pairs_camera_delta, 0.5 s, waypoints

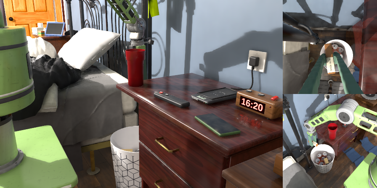R -2 -57 1432, 8 94 34, 62 22 -75, 29. Camera 1067, -1 -95 -31

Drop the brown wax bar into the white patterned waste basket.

position x=-47 y=+188 z=+37 rotation rx=+0.1 ry=+5.8 rz=-2.1 grip=-28
